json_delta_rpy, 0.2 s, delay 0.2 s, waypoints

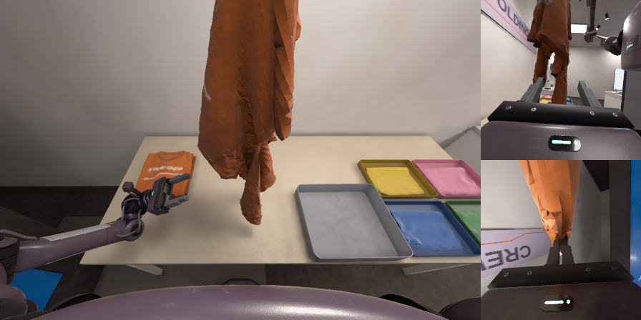R 457 -41 926, 54 77 -34, -82 57 -1, 5. L 412 174 377, 10 -90 42, -99 -11 0, 70. Base. Head 0 50. Camera 133 1 846, 64 0 -77, 0 -100 0

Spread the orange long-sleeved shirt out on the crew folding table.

{"right": {"position": {"x": -0.2, "y": 0.7, "z": 0.1}, "rotation": {"roll": 0.1, "pitch": 0.1, "yaw": -0.2}}, "left": {"position": {"x": 0.6, "y": -19.1, "z": -9.4}, "rotation": {"roll": -4.5, "pitch": -0.8, "yaw": -0.5}, "grip": 0.66}, "base": {"forward": 0.0, "left": 0.4, "turn_left": 0.0}, "head": {"pan": -0.5, "tilt": -0.1}}
